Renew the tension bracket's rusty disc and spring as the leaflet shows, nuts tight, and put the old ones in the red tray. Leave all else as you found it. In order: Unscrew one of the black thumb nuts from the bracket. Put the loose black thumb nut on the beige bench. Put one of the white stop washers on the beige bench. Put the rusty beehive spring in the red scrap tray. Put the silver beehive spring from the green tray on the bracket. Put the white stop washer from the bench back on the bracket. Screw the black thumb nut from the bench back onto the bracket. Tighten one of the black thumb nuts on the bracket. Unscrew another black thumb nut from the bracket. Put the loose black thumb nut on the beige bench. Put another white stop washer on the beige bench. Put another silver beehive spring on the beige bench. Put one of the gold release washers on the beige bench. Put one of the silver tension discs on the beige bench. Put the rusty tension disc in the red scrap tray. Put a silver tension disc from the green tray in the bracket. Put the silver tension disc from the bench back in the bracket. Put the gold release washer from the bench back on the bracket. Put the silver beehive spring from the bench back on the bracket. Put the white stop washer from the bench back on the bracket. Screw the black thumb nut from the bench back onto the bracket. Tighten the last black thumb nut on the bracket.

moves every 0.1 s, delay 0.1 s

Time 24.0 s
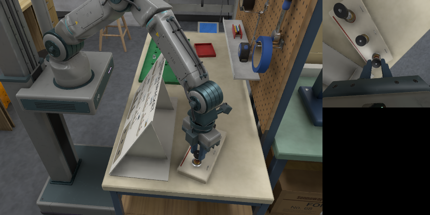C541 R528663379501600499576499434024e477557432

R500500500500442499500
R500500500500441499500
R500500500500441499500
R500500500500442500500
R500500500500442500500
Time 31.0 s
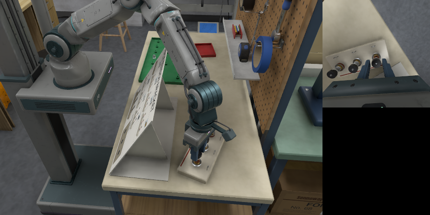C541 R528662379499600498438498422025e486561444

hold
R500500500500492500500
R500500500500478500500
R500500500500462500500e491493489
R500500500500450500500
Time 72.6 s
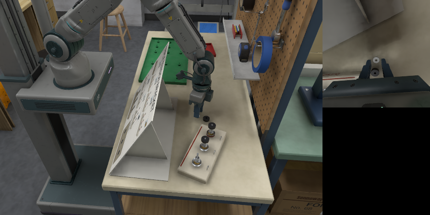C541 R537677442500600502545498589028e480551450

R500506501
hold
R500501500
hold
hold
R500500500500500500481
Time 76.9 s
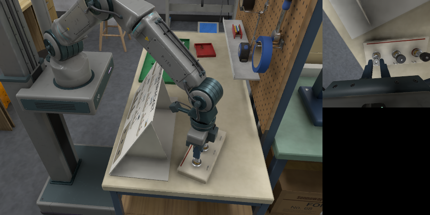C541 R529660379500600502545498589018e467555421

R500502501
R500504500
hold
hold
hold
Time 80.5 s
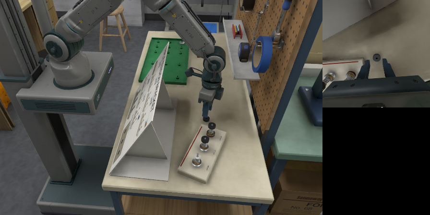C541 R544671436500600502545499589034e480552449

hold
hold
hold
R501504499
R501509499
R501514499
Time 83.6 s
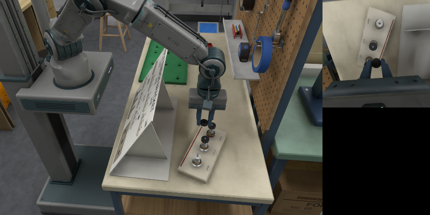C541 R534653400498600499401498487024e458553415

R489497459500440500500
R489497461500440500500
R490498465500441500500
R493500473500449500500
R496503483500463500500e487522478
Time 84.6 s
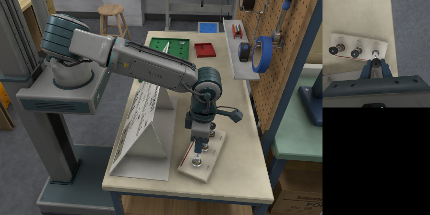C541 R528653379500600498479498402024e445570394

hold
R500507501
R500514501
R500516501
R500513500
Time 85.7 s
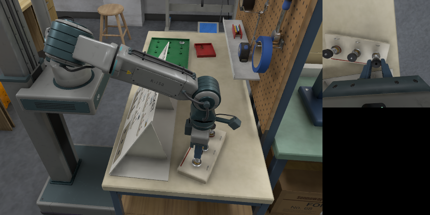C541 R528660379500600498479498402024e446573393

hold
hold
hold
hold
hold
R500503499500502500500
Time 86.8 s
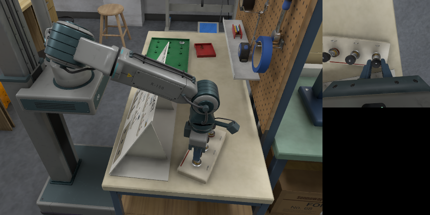C541 R528663379500600498473498404024e447574393

hold
R500503500500523500500
R500503500500547500500e504492506
R500503500500558500500
R500503500500559500500
R500503499500559500500
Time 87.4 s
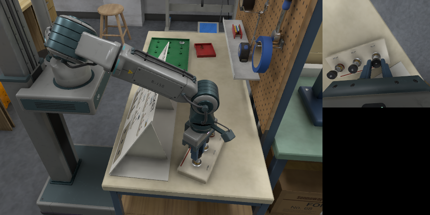C541 R528663379499600499429498430024e448571395

R500503499500559500500e507490510
R499503499500559500500
R499503499500559500500
R499503499500559500500
R499503499500560501500e510492512
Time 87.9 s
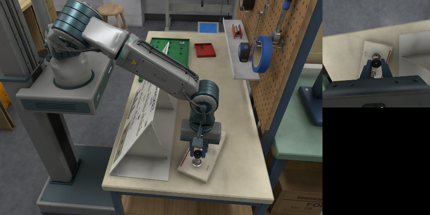C541 R528663380499600500403499526024e452565401

R499503499500560501500
R499503499500559501500
R498504500500559501500
R498504500500559500500
R498504500500559501500e510495512
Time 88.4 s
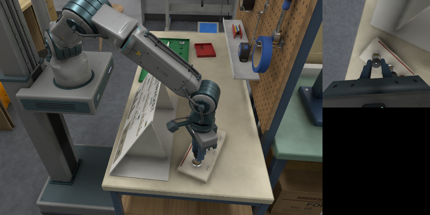C541 R529663380500600501485499599024e459559410

R498503500500559501500
R498503500501560500500
R498503500501560500500
R498504500501559501500
R498504501501559501500
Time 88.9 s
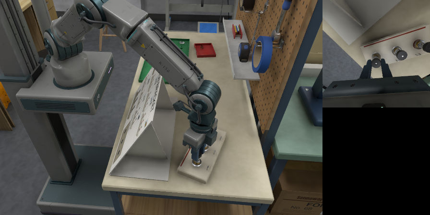C541 R529663379502600501578498562024e465557417

R499504501501559500500
R499504501500559500500
R499504501500559500500e510500512
R499503501501559500500
R499503501501559500500
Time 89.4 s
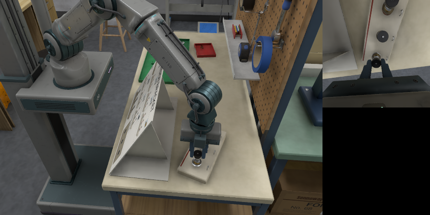C541 R529663379502600499597498474024e469556423

R499503500500559500500
R500503500500560500500
R500504500500560500500
R500504500500559500500
R500504500500559500500
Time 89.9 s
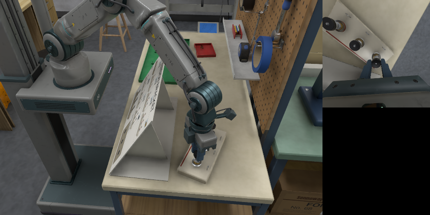C541 R528663379501600498526498403024e476556431

R500504500500559500500e512506512
R500504500500555500500e512507513
R500504500500536500500e510506510
R500504499500515500500
hold
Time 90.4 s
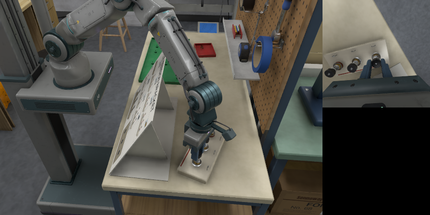C541 R528663379499600498439498421024e481558438

hold
R500504499500500500515
R500504499500500500510
hold
R500499501
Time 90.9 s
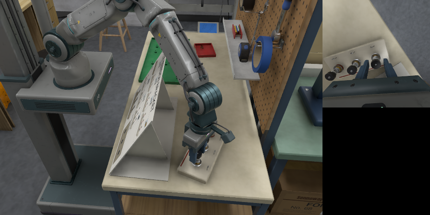C541 R528664379499600498437498423039e482559438

R500499501500496500500
R501500500500477500500
R500500500500456500500
R500499500500444500500
R499499500500442500500
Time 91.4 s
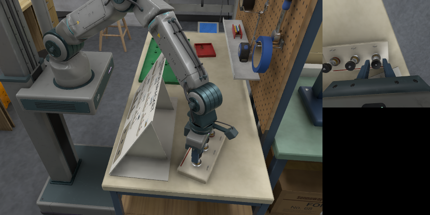C541 R528664379500600498463498407034e480558436

R500500500500441500500
R500500500500441500500
R500499500500442500500
R500499500500442500500e486498482
R500500500500442500500
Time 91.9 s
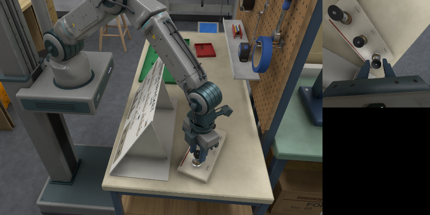C541 R528664379501600498562498422034e474556429

R500500499501442500500
R500500500501442500500
R500500500500441500500
R499500500500441500500
R500500501500442500500
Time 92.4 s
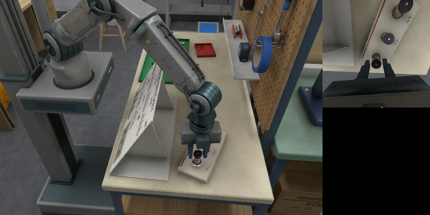C541 R529664379502600501599498515034e468556421

R500500500500442500500
R500500500500442500500e488504484
R500500500500442500500
R500500500500442500500
R500500501500441500500
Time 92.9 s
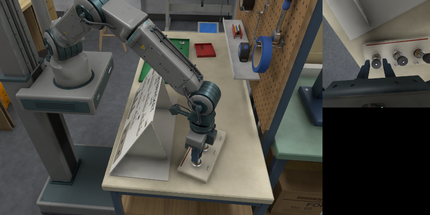C541 R528664380500600502537498593034e462558413

R500499501500441500500
R500499500500442500500e488508485
R500500500500442500500
R500500499500442500500
R500500500500442500500
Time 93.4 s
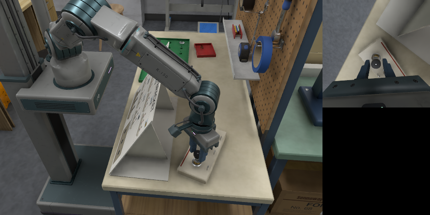C541 R528663380499600501438498578034e456561406

R500500500500442500500
R500500500500441500500e488512485
R499500500500441500500
R500500500500442500500
R500500501500442500500
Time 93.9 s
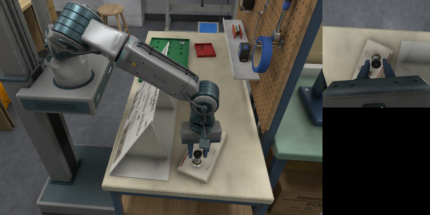C541 R528663379498600499401498485034e451567399

R500500500500442500500
R500500500500442500500e491514488
R500499500500445500500
R500500500501465500500
R500500500501486500500
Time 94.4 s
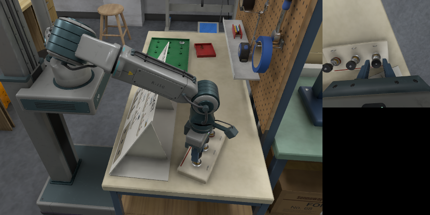C541 R528663379500600498468498405034e447574393

hold
hold
R500500500500500500474
hold
hold
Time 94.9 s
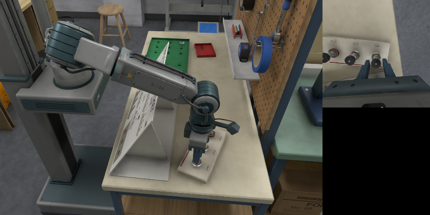C541 R528663379500600499473499404033e447574393

hold
R500500500499504500500
R500500500499524500500
R500500500500545500500
R500500500500556500500
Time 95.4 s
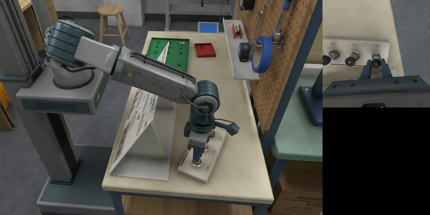C541 R528663379499600498453498412024e448572395

R500500500500558500500e507488510
R499500500500558500500
R499500500500559500500
R499500500500559500500
R499500500500559500500e508491511
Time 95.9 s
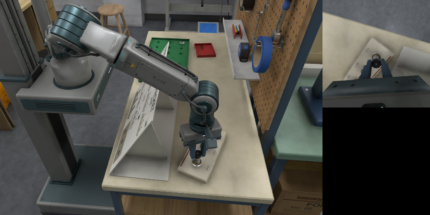C541 R528663380499600500400499496024e452565401

R499500500500558500500
R499500500500558500500
R499500500500558501500
R499500500500559501500
R499500500500559501500
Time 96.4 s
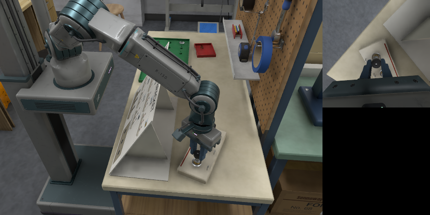C541 R528663380499600501438498578024e456561406

R499500500500559501500e510494512
R499500500500558501500
R499500500500558500500
R499500500500558500500
R499500500501559500500
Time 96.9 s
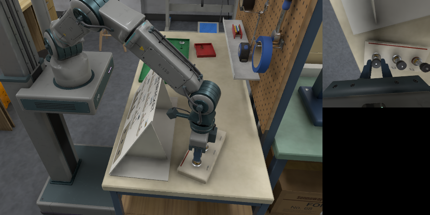C541 R529663380501600501546498589024e463557415

R499500500501559500500
R499500500500558500500
R499500501500558500500
R499500501500558500500e510499512
R499500501500559500500
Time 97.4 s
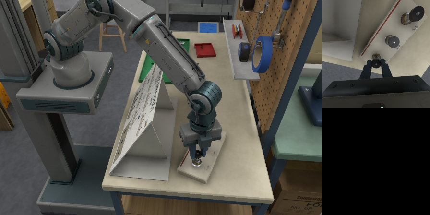C541 R529663379502600500599498515024e468556421

R499501501500558500500
R499501500500558500500
R499501500500558500500
R499501500500559500500
R500501500500559500500
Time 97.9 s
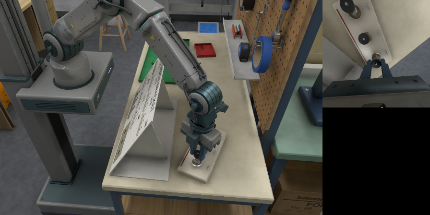C541 R528663379501600499562498422024e474556429

R500501500500558500500
R500501500500558500500e510504512
R500500500500558500500
R500500500500555500500
R500500500500535500500
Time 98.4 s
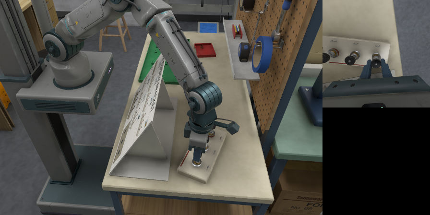C541 R528664379500600498464498407024e480558436

R500500500500514500500
hold
hold
R500500499500500500515
R499500499500500500510
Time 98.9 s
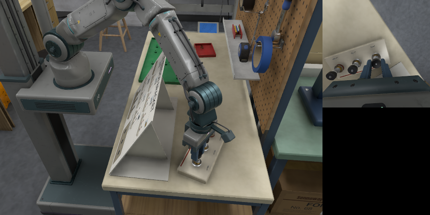C541 R528664379499600498436498423024e482559438

hold
hold
R501500501500496500500
R501500501500476500500
R500500500500455500500
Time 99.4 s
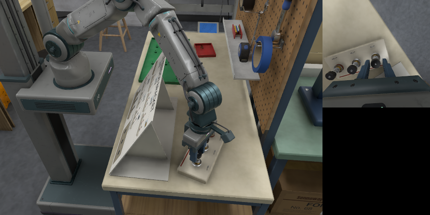C541 R528664379499600498438498422034e481559438

R500500500500444500500
R500500500500442500500
R500500500500442500500e487496483
R500500500500442500500
R500500500500441500500
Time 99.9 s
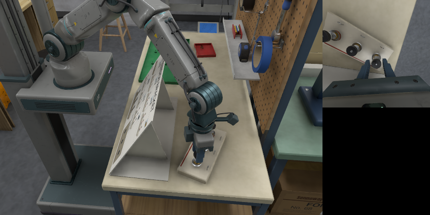C541 R528664379501600498525498403034e476557432

R500500500500441500500
R500500500500442500500
R499500500500442500500
R500500500501442500500
R500500500500442500500e487502482
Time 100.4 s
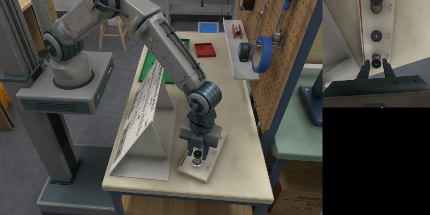C541 R528664379502600499596498473034e470556424

R500500500500442500500
R499500500500441500500
R500500500500441501500
R500500500500442500500
R500500500500442500500
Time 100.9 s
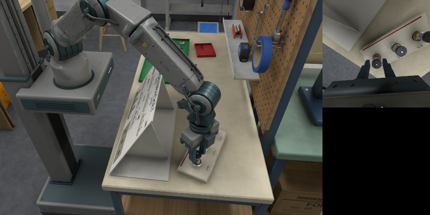C541 R528664379501600501571498570034e464557416

R499500500500442500500e487506484
R500500501500442500500
R500500500500442500500
R500500500500441500500
R500500500500441500500
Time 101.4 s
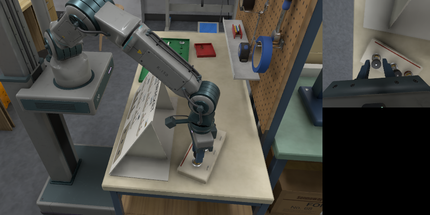C541 R528664380499600501465498594034e457561407

R500500500500442500500
R500500500500442500500e489510485
R500500500500442500500
R500500500500442500500
R500500500500442500500
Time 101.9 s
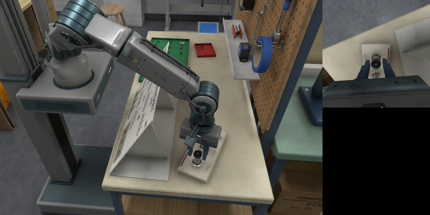C541 R528664379498600500404498527034e453565402

R500500500500441500500e490513487
R500500500500441500500
R500500500500442500500
R500500501500442500500
R500500501500445500500e492513489
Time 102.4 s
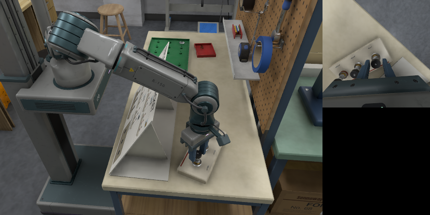C541 R528664379499600498436498423034e448572395

R500500500500465500500
R500500500500486500500
hold
hold
R500500500501501500475
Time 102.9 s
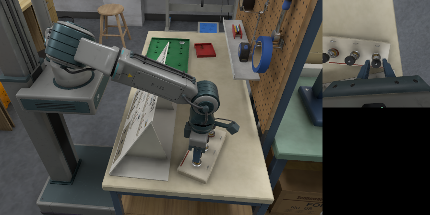C541 R528664379500600498473498404034e447574393

hold
R500500500
hold
R500500500500504500500
R500500500500523500500
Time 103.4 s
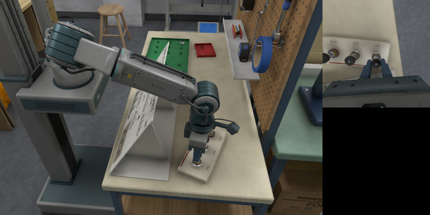C541 R528664379500600498473498404024e447574393

R500500500500544500500
R500500500500556500500
R500500500500558500500
R500500499500559500500e506489510
R500500499500559500500
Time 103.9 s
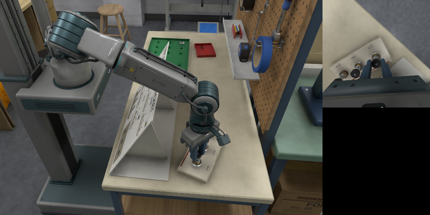C541 R528664379499600499410498455024e450568398

R499500499500558500500
R499500499500558500500
R499500499500559500500e509490512
R499500499500559501500
R499500500500558501500
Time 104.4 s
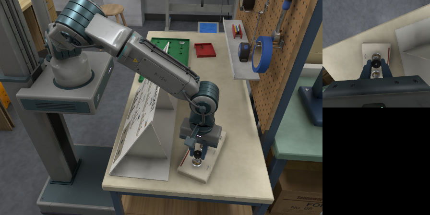C541 R528664380499600501411498546024e454564403

R499500500500558501500
R498500500500559501500e510492513
R498500500500559501500
R498500500500558501500
R498500500500558501500
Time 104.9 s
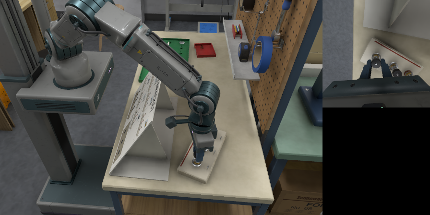C541 R529664380500600502496498600024e459559410

R498500500500559501500
R498500500501559501500
R498500501501558500500e510498512
R498500501501558500500
R499500501501558500500
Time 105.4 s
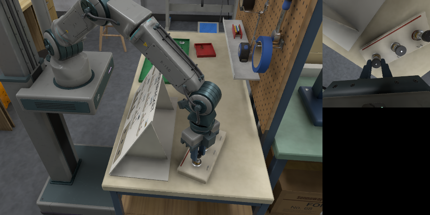C541 R529664379502600501584498554024e465557418

R499500501500559500500
R499500501500559500500
R499500501500558500500e510500512
R499500501500558500500
R499501501500558500500
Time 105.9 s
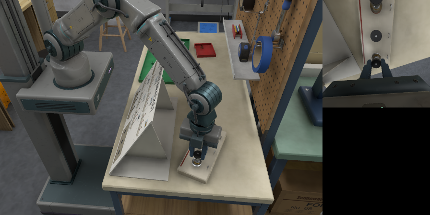C541 R528664379502600499589498454024e471556425

R499501500500558500500
R500501500500558500500
R500501500500559500500
R500501500500559500500
R500501500500558500500
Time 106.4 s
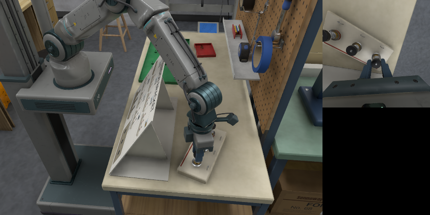C541 R528664379500600498494498400024e479558435

R500501500500554500500e510504511
R500501500500535500500
R500501500500514500500
hold
hold
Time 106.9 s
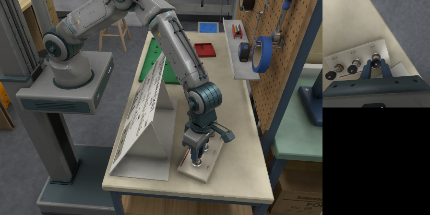C541 R528664379499600498436498423024e482559438

R500501500500500500515
R500501500500500500510
hold
R500500500500499500500
R500499500500496500500
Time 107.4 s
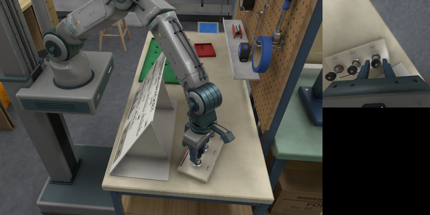C541 R528664379499600498436498423034e482559438

R500499500500481500500
R500500500500463500500
R499500500500450500500
R500500500500444500500
R500500500500442500500
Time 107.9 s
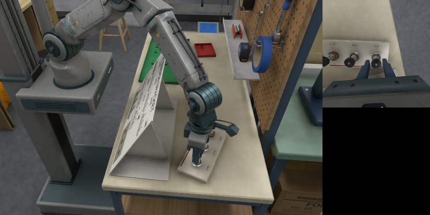C541 R528664379500600498486498401034e478557434

R500500500500442500500
R500500500500442500500e486498482
R500500500500442500500
R500499499501442500500
R500499500501441500500
